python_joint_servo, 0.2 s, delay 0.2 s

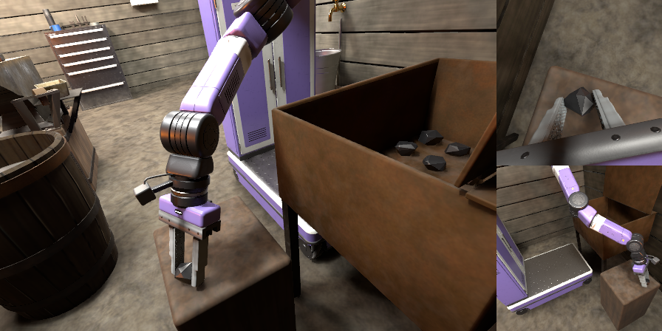R joints 101 55 -89 45 58 -45 -167, 507 -651 6, 19 -32 -93, -87 -50 0, 44. Torso joints 236. Camera 852 -635 406, -79 32 -51, 45 88 -13
arm.servo_j([1.756, 0.951, -1.559, 0.783, 1.012, -0.779, -2.917])
arm.gripper.move(0.044)
torso.move(0.236)

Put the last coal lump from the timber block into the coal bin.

arm.servo_j([1.788, 0.956, -1.569, 0.840, 0.984, -0.797, -2.884])
arm.gripper.move(0.032)
